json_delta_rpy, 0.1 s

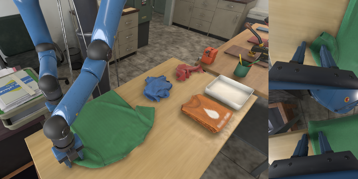R 365 -100 14, 0 0 -100, -63 78 0, 32. L 589 7 15, 0 0 -100, -63 78 0, 42. Base. Camera 881 233 650, -75 4 -66, 5 100 0

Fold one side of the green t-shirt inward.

{"right": {"position": {"x": -0.9, "y": 1.2, "z": -0.1}, "rotation": {"roll": 0.2, "pitch": -0.1, "yaw": 0.0}, "grip": 0.29}, "left": {"position": {"x": -0.8, "y": 1.0, "z": 0.0}, "rotation": {"roll": 0.3, "pitch": 0.0, "yaw": 0.1}, "grip": 0.37}}
